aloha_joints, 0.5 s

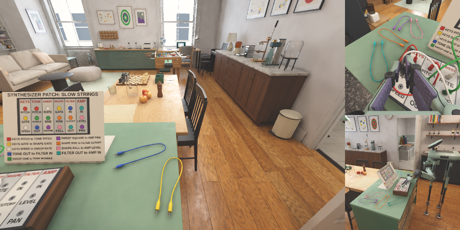R joints -118 81 57 80 99 67 9, 438 696 142, 65 48 -60, 59 -81 0, 11. Torso joints 586. Base. Head -1 31. Camera 246 -2 489, 86 -2 -52, -2 -100 0
[-2.066, 1.412, 0.993, 1.398, 1.722, 1.175, 0.154, 0.09, 0.586, 0.000, 0.000, 0.000, -0.023, 0.541]

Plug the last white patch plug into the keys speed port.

[-2.073, 1.332, 0.972, 1.421, 1.767, 1.175, 0.187, 0.00, 0.587, 0.000, 0.000, 0.000, -0.023, 0.541]
